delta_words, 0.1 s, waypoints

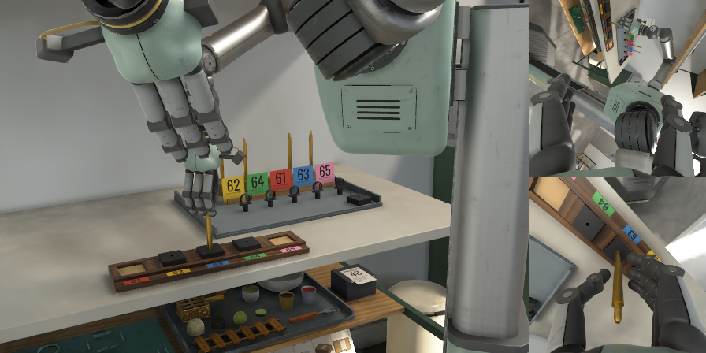R -141 388 1173, 0 100 0, -32 0 -95, 24, tips 0 -20 145, 23 22 146, 0 21 146, -23 23 146. L -73 49 559, 17 47 87, -9 -87 49, 126, tips 0 76 145, 23 -74 147, 0 -74 147, -23 -74 147. Base. Camera 527, -1 27 96, 100 3 0

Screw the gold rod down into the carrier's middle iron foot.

R right 0 ccw 27 close 1t500500500i500500500m500500500r500499500 L near 1 tipnear 1i500500500m500500500r500500500 B500500500
